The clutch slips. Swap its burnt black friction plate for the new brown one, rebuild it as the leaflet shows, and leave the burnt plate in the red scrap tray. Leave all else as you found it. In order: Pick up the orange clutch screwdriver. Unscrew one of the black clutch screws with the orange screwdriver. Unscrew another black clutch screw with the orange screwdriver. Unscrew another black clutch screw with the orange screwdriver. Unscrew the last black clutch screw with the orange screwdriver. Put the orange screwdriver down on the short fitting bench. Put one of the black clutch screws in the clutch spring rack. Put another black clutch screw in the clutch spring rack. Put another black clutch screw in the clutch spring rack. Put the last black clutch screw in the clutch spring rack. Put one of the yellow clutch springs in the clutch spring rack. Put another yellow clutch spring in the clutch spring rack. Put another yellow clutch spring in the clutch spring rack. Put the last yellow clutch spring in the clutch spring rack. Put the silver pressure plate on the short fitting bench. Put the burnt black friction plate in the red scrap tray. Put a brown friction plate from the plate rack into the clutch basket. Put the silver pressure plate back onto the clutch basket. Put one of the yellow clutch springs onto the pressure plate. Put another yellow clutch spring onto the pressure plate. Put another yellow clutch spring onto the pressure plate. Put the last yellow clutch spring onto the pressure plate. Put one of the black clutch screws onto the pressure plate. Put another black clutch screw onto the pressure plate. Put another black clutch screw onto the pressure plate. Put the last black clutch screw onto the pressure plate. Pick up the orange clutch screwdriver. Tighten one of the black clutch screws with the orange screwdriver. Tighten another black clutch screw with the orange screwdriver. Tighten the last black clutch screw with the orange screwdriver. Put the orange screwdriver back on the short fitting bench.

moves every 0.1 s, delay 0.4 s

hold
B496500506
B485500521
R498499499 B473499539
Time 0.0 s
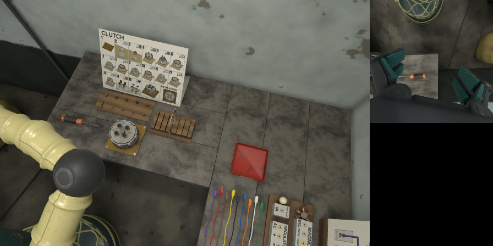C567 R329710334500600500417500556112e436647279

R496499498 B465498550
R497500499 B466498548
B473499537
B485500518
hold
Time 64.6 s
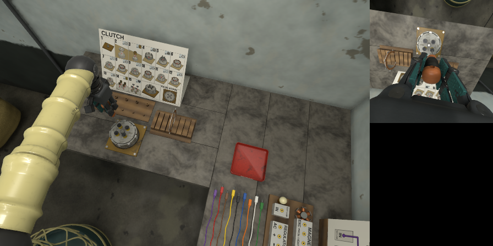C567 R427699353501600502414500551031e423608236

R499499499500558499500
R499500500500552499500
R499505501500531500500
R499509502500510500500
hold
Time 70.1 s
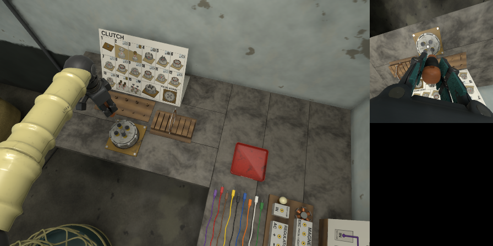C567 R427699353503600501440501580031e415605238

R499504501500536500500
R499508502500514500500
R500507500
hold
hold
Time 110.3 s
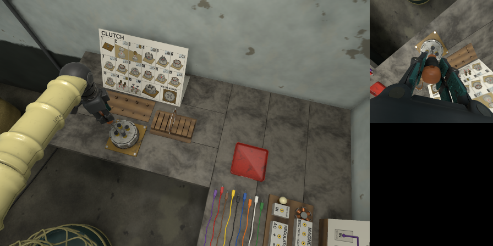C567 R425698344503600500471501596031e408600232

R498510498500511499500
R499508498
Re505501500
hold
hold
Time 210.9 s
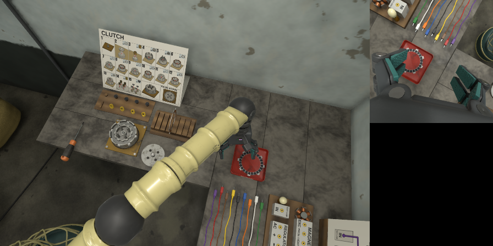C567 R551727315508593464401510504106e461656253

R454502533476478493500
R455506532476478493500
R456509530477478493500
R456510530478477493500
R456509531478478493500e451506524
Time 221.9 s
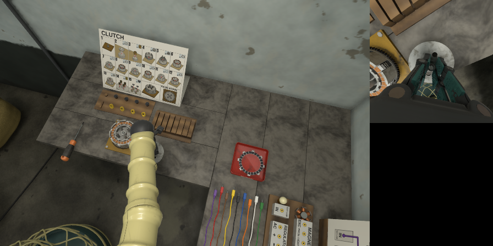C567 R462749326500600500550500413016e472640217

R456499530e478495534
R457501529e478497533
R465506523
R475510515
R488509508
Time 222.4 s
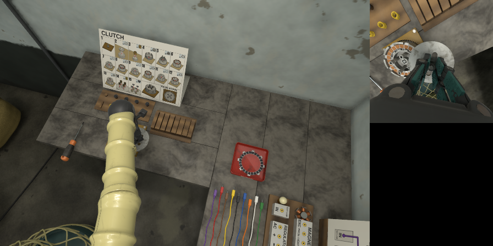C567 R448733335500600499550500414016e462633226

R496506503
R499503501
R500503500
R500503500
R500503499
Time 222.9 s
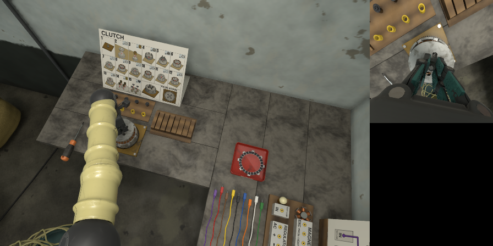C567 R430737347500600499550499413016e453632239

R500502499
hold
hold
hold
R499503500
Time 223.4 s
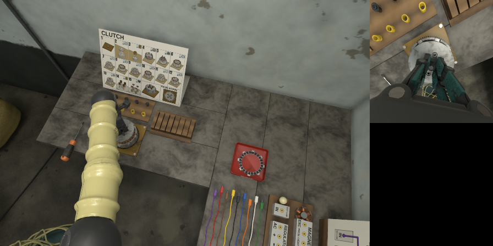C567 R430739347500600500550500414016e453633240

R499508501
R500510500
R500509500
R500507499
R499505499
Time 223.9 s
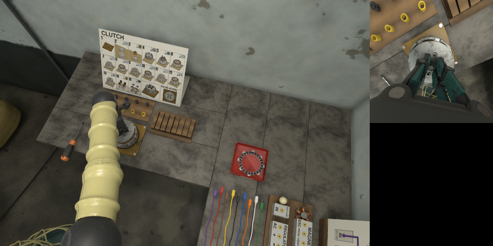C567 R430740347500600500550500414016e454633240

hold
R500500500
hold
hold
R500500500500500500514
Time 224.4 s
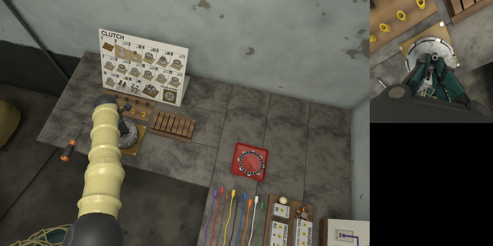C567 R430745347500600500550500414016e454635241

R500500500500500499504
hold
R500499500
R500500500
hold
hold
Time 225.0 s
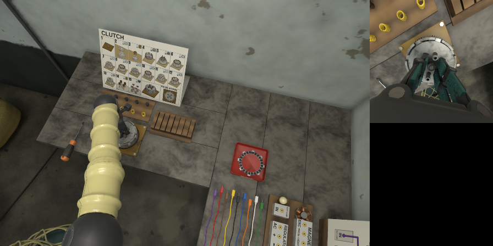C567 R430745347500600500550500414020e454635242

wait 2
R499499500
R499497500
R499495500
R499493500
R500493499
R500494499
R500494500
R499494500
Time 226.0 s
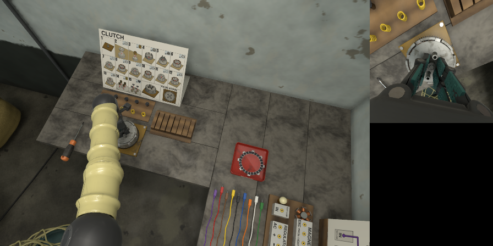C567 R430744347500600500550500414020e453634241

R499495500
hold
hold
hold
R500495500
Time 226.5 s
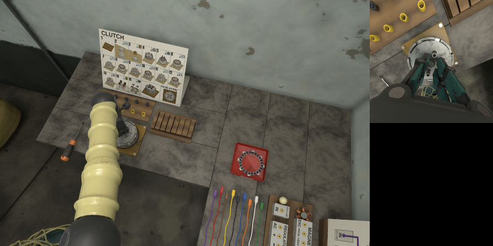C567 R430741347500600500550500414020e453633240

R501491501500499500503
R507489510500493500500
R513489519500485500500e508514507
R513494519500478500500
R510499515500473500500
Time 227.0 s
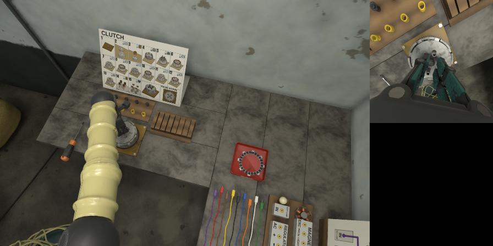C567 R430739347500600500550500414020e453633240

R508500513500471500500
R508502515500471500500
R512508520500471500500
R516515526501474500500
R519526533501484500500
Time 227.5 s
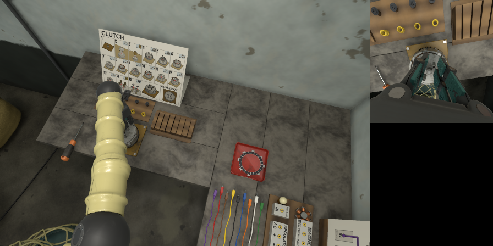C567 R435735355500600500574500433023e456639243

R521535536500494500500e497537532
R518538531
R513536521
R506523510
R501511503
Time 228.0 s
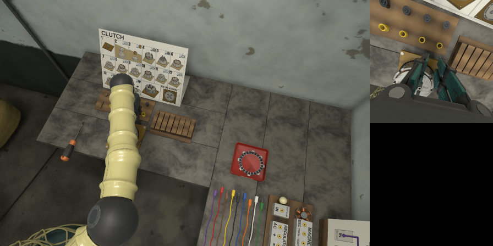C567 R443742367500600500597500474023e458651252

R500504499
R500505498
R500505499
R499503500500500500477
R499501500
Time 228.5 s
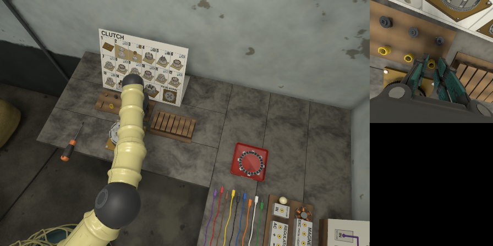C567 R449757377500600499597500475023e456664262

hold
R500500500
hold
hold
R500492500
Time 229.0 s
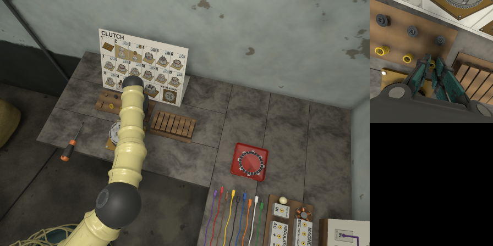C567 R449758377500600500597500475015e457664262

R499483498
R496472492
R492465485
R489460478e506474476
R485460471500500500500e507472471
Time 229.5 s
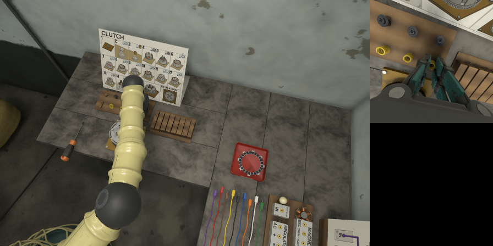C567 R449757376500600500597500475014e457664262

R482466465e508472467
R479475461e508476467
R481490463e508483472
R484503468e508490479
R491507482
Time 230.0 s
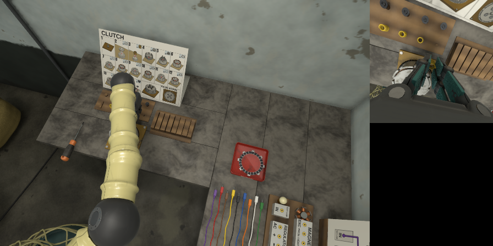C567 R443738365500600501597500475014e459651251

R497504494
R499502500
R499502501
hold
R500502500
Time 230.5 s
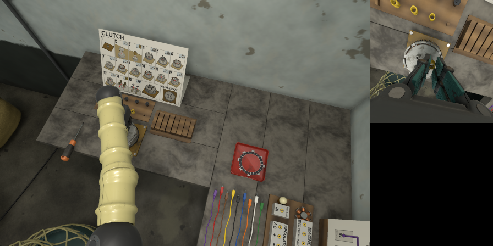C567 R436735350500600501597500475014e463642238

R500503500
R499504500
hold
hold
R500500500
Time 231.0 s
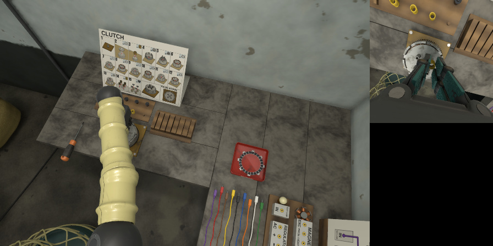C567 R436736350500600500597500475014e463643238

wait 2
R500505500
R500509500
R499510500
R499507500500500500514
R499504500500500500510
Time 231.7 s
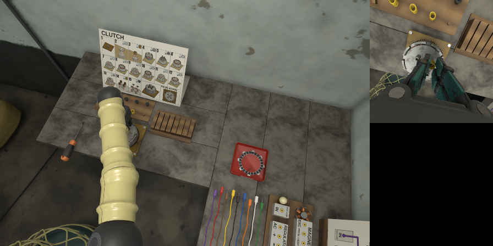C567 R436737350500600500597500475014e463643239

hold
hold
hold
hold
R500494500
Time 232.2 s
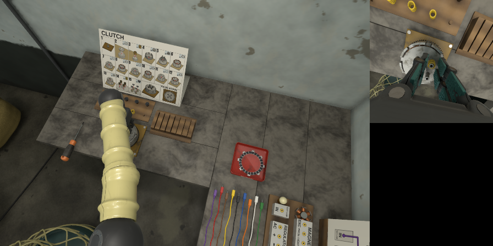C567 R435741351500600500597500475024e463645240

R499488503
R498487523
R498494545e481512536
R498516557e478525549
R498536556500501500500e478534552
R500545546e482536545
R500542532501500499500e488531532
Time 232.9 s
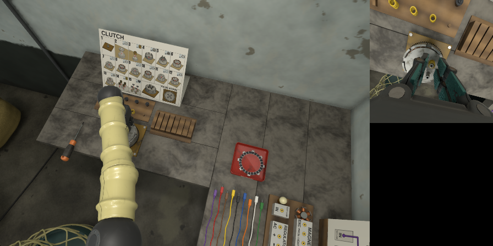C567 R435737354500600501597500475024e461644242

R500527515
R500512504
R501505499
R500505499
R500505499
